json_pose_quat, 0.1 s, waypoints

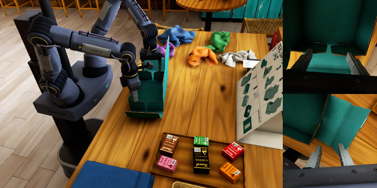R 468 -174 142, -1 5 -100, 64 -76 -4, 38. L 444 137 84, 0 0 -100, -98 -17 0, 79. Base. Camera 842 -902 808, -33 71 -63, 93 35 -9
{"right": {"position": [0.468, -0.174, 0.142], "rotation": [0.023, -0.939, -0.343, -0.004], "gripper": 0.038}, "left": {"position": [0.444, 0.137, 0.084], "rotation": [0.002, 0.766, -0.642, 0.001], "gripper": 0.079}, "base": [0.000, 0.000, 0.000]}

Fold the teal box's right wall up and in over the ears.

{"right": {"position": [0.476, -0.189, 0.144], "rotation": [0.024, -0.954, -0.297, -0.005]}, "left": {"position": [0.444, 0.137, 0.076], "rotation": [0.002, 0.765, -0.644, 0.000], "gripper": 0.080}, "base": [0.001, 0.000, 0.000]}
